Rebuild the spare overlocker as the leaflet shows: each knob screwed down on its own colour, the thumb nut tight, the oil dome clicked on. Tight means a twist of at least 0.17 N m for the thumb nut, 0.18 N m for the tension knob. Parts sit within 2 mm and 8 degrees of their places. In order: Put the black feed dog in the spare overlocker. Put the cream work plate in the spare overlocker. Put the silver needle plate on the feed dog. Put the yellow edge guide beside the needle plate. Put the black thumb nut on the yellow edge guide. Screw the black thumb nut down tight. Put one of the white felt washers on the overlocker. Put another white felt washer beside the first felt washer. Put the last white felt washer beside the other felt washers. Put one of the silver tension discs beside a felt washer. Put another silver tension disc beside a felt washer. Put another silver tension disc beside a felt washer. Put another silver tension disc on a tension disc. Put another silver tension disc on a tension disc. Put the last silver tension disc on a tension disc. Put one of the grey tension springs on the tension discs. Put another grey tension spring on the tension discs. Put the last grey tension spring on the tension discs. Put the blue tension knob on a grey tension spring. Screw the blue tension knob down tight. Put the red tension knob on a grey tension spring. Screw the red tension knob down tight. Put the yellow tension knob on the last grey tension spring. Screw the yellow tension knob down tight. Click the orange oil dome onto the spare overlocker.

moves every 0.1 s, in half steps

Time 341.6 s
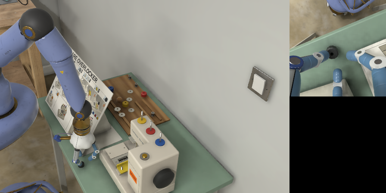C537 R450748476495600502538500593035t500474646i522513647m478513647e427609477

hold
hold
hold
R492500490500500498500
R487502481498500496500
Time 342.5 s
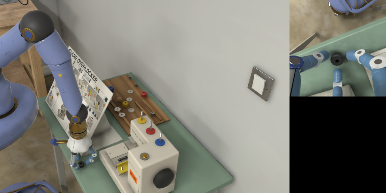C537 R448751474497600501538500593035t500474646i522513647m478513647e427610475

R500506500
hold
hold
Rt500503500i497498500m503499500
Rt500505500i495497500m505498500
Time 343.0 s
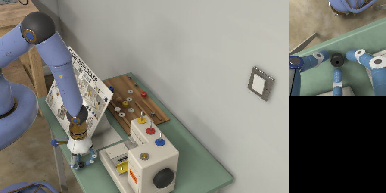C537 R448752474497600501538500593034t500475646i522513647m478512647e428611475

Ri495497500m505497500
Rt500505500i495497500m505497500
Rt500505500i495497500m505497500
Rt500505500i495497500m505497500
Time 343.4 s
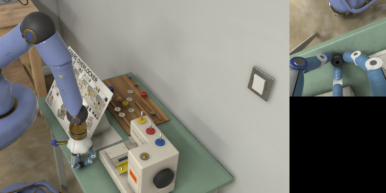C537 R448752474497600501538500593022t500481647i516510647m484510647e428611475

Rt500501499i497498498m503498498
Rt500504498i493495496m507496496
R500500500t500505497i492495495m508495495
R500492500i493496496m507496496
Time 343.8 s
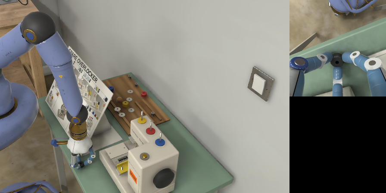C537 R448752474497600501538500593020t500481647i515509647m485509647e428611475

R500484500
R500476500m506497497
R500468500
R500468500
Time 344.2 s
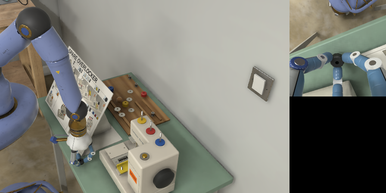C537 R448746474497600501538500593020t500481646i515509646m484509646e424607476

R500472498
R500484498
R500494500
hold
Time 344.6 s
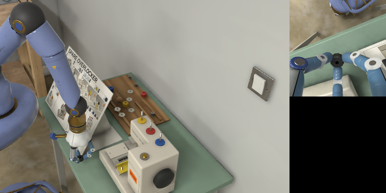C537 R448743473497600501538500593020t500481646i515509646m484509646e421604476

R500500500
R504496498500498500500
R528482489500488500500
R553464476500478500500
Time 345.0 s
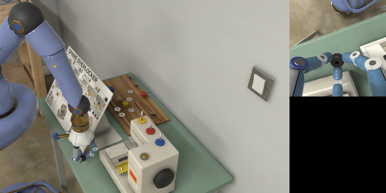C537 R452740472497600501532500595020t500481646i515509646m484509646e421604475

R571452465500472500500
R584446459498466498500
R590452462498466498500
R593460466500466500500t500506498i495496498m506495497
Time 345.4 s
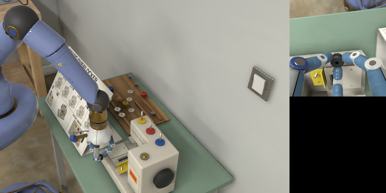C537 R470729463497600499508501600020t500481646i515509646m484509646e419605470

R597474472500466500500
R593486478498466498500
R567506487498474498500
R536522493500484498500
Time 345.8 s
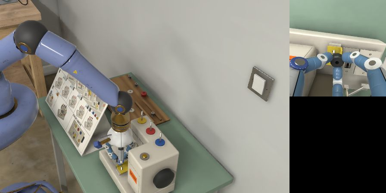C537 R487728458497600498486501599020t500481647i515509647m484509646e425613466

R516518497500492498500
hold
R498500500
R498500500500500498500
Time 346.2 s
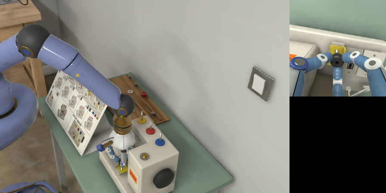C537 R488729458498600498483501599020t500481647i515509647m484509646e427616465

hold
hold
R500510498498500502500
R500518498
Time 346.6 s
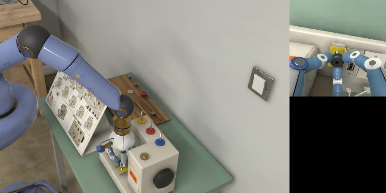C537 R488731458497600498483502599020t500481647i515509647m484509646e427616465

R500514500498500502500
hold
hold
hold
R500502498
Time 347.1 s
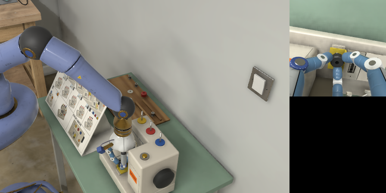C537 R488732458497600497483502599020t500481647i515509647m484509646e428617465

R500504498498500500500
R500506498
R500510498
R500512498
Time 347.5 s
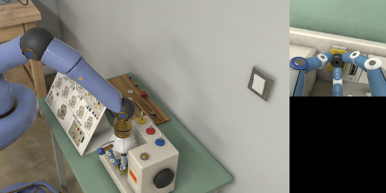C537 R488734457497600496483503599020t500481646i515509647m484509646e429618465

R500512500
hold
R500504500
hold
hold
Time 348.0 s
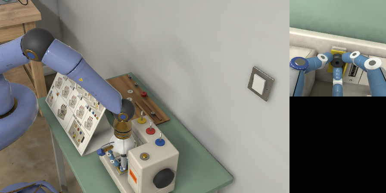C537 R488735458497600496483503599020t500481646i515508646m484509646e430619465

R500504500500532498500
R500504498498566498500
R500504500498578498500t500506497i494499498m505494497
R500506500498580498500i493501498
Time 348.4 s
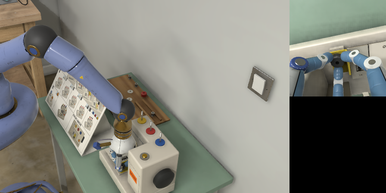C537 R488735458497600497529504596019t500482646i516505646m485510646e431618469

R500506498498582498500e507500518
R500504498498576498500i493503499m504492497
R500504498498548498500
hold
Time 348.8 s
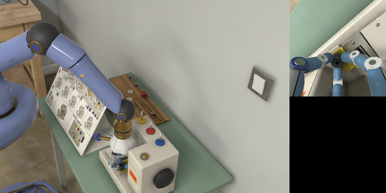C537 R488735458497600497566504575019t500482646i515507646m484510646e432618472

hold
hold
Rt500503499i497501500m503497499
R500500498500502500500t500499500i500499500m501501500
R502494500502508496500i501500500m500502500
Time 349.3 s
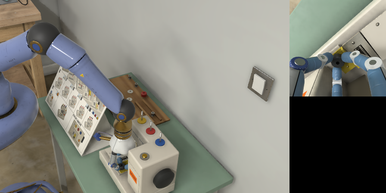C537 R488735458497600498567504574021t500481646i516507646m483509647e432618472

R502488502506514494500t500498500i501500500m499502500
R494484510504516496500t500498500i501501500m498502500
R485486515502518498500t500498500i502502500m497502500
R483492521500516500500t500492500i508506500m493504500
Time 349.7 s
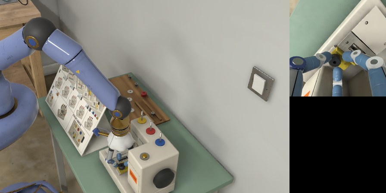C537 R487732460500600500576500565027t500478646i518508646m480511647e429614473

R483496521500516500500t500486500i512509500m489507499
R485498523500516500500t500482500i515510500m485509499
R485502523500516500500t500482500i517511500m482511499
R487506522500516500500t500482500i517510500m484510500
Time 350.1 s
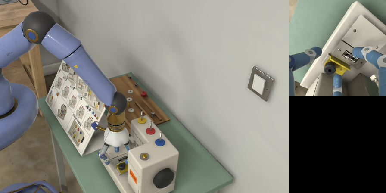C537 R484732465500600500584500555069t500457646i536520646m462522646e429611476

R487510522500516500500t500482500i517510500m485509500
R485516517t500482500i516510500m486508500
R484520511t500483500i516509500m485508500
R486518507t500489500
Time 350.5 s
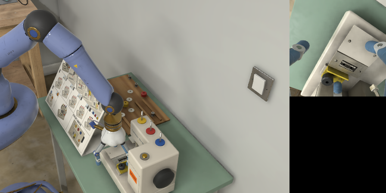C537 R480736469500600500587500550113t500435647i555532647m445532647e429611479

R488512508t500495500
hold
hold
hold
R500500500
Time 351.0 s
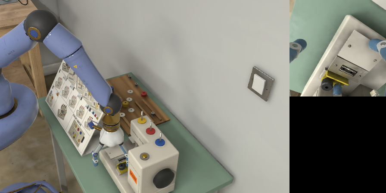C537 R479737469500600500586500550119t500432647i559533647m441534647e429611479

R498500500
R490500498
R484500495
R486500489
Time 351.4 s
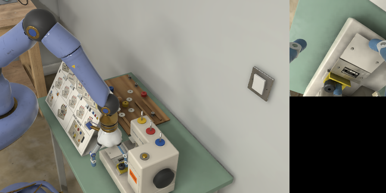C537 R477737469500600500586500550120t500432647i559533647m441536646e429610479

R493498484
R495498478500502502500
R491498476m499496500
R485498475m500495501
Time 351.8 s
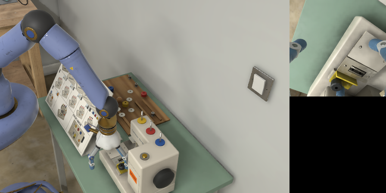C537 R476737465499600500586500551123t500432647i559533647m439542645e428610477

R479500481500502500500m501490501
R474500491m503487502
R476500495m507487502
R491500486m509490502
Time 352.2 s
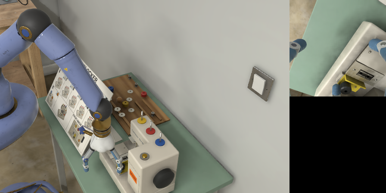C537 R472737462500600500587500550119t500432647i559533647m441531646e426609475

R511500474m504498501
R537500485m500503500
R554498510m498505500
R544500542
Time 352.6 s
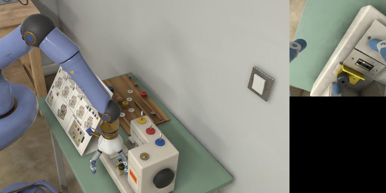C537 R480737462499600500587500550119t500432647i559533647m442532647e428612474

R520500559
R486500547m500501500
R463500525
R472498497
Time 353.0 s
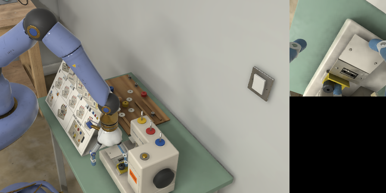C537 R477737470500600500587500550120t500432647i559533647m441535647e429610480

R489498480
R495498474
R491498472m498496500
R485500471m497495500
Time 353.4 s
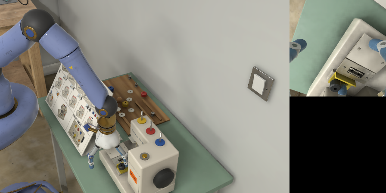C537 R476737466500600500586500551122t500432647i559533647m445545646e427610477

R479500475m495490500
R473498483m497485501
R472498489m502482503
R489498484m508483503
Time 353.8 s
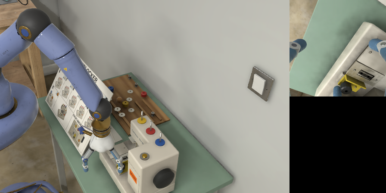C537 R471736462500600500586500550121t500432647i559533647m438534646e425608475

R511500476m506491502
R541500488m502500501
R560498512m501505500
R546500542m500505500
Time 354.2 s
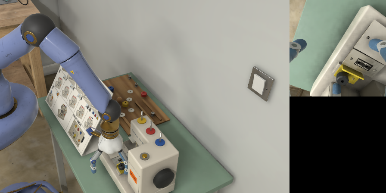C537 R480736462499600500587501550119t500432647i559533647m442532647e428612474

R522500557
R486498547
R463498525
R472500499
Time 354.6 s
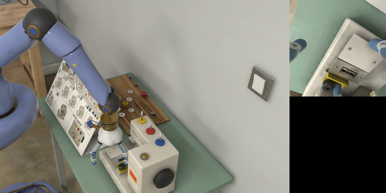C537 R477736470500600500587500550119t500432647i559533647m441534647e429610480

R491502482
R495500474
R491498470m498497500
R483498471m497496500
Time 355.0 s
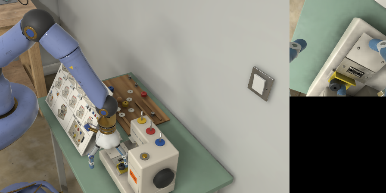C537 R476736466500600500586500551122t500432647i559533647m444544646e427610477

R477500475m496492500
R473498485m500487501
R472498491m505485503
R489500484m508485503
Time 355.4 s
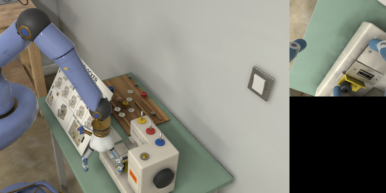C537 R471736462500600500587500550121t500432647i559533647m439534646e425608475

R511502474m507490502
R539504487m502500501
R557502514m500505500
R548500544
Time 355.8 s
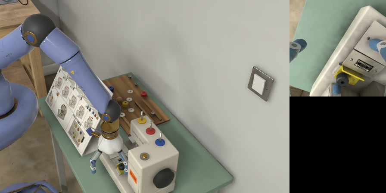C537 R480737462499600500587501550119t500432647i559533647m442532647e429612474

R526500555
R508500538
hold
hold
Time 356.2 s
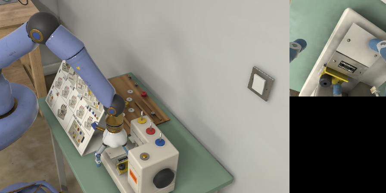C537 R482737469499600500587500550119t500432647i559533647m441533647e431613479

R500498500
hold
hold
R478502505
R458502510
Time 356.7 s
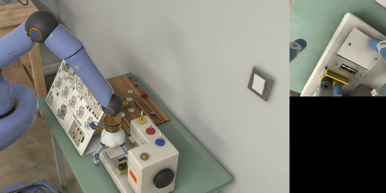C537 R479737469500600500587500550120t500432647i559533647m440534646e430612479

R470500499
R493500484
R499500474
R491498474
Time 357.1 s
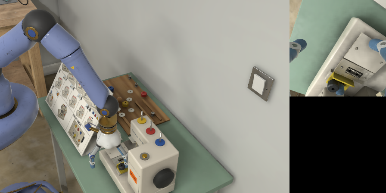C537 R477737467500600500586500551121t500432647i559533647m443540646e428610478

R483498475m499495501
R479498477m498490501
R475498483m501486502
R472498489m505484503
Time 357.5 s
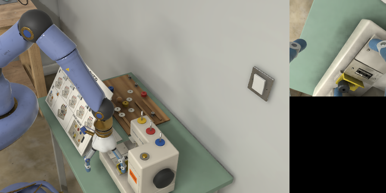C537 R472737463499600500586500550124t500432647i559533647m435536645e426609475

R487498483m509487502
R507500474m505496501
R535502487m501503500
R556500512m499505500
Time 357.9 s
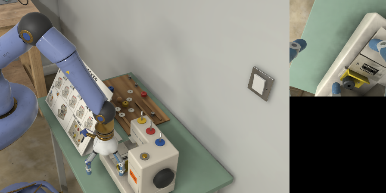C537 R476737460499600501587500550118t500432647i559533647m442531647e427611473

R546500540m499504500
R526498555
R490498546
R465500523
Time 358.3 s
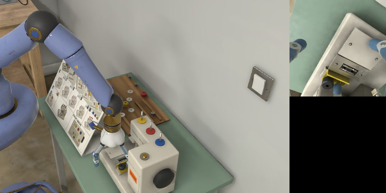C537 R479737469499600500587501550119t500432647i559533647m441533647e430612479

R472500497
R491500482
R495500476m500497500
R489500472m499496500
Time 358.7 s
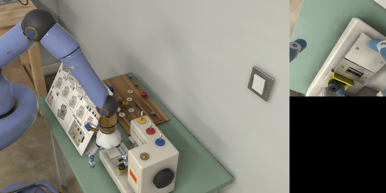C537 R476737466500600500586500551121t500432647i559533647m443542646e428610478

R485500473m499495500
R481500477m499491501
R475498487m502487502
R472498493m506486503
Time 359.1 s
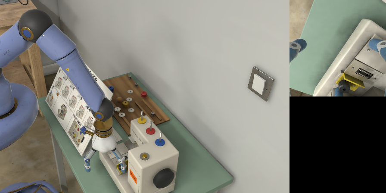C537 R472737462500600500587500550124t500432647i559533647m435538645e426609475

R489500484m508486502
R511500474m505493501
R537500487m500501500
R553498514m499505500
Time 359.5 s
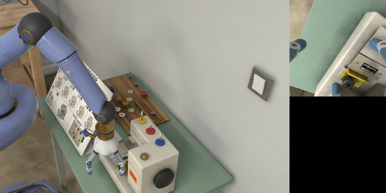C537 R477737460499600501587500550118t500432647i559533647m442530647e427611473

R542498542m499505500
R520496557
R486496547
R465500527
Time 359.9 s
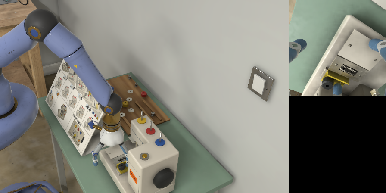C537 R478736470499600500587500550119t500432647i559533647m441534647e429611479

R476500501
R493502484
R499502474
R493502470
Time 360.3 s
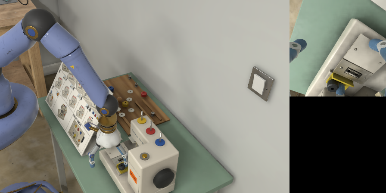C537 R476737467500600500586500551120t500432647i559533647m445540646e428610478

R485502471m497496500
R479500475m496492500
R475498483m499488501
R472498489m503484503
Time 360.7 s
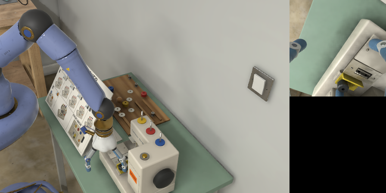C537 R473737463500600500586500550126t500432647i559533647m433541644e426609475

R485498483m508485503
R507498474m508488503
R537500487m502499501
R556498512m500504500
